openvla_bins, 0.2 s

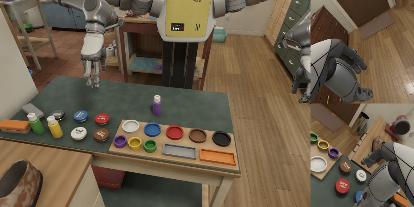R -203 -101 734, 0 78 63, -15 62 -77, 104, tips 9 -10 133, 25 109 136, 7 112 136, -11 43 74. L 552 -33 764, 0 78 63, -6 -63 78, 42, tips 14 -21 135, 25 -80 135, 7 -80 135, -12 -81 131. Base. Camera 1376, 0 -78 -63

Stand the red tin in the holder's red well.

128 133 129 128 130 130 250 128 132 129 128 127 129 128 126 128 128 128 127 128 128 128 128 128 128 105 128 128 128 128 128 128 128 128 128 128 128 128 128 128 128
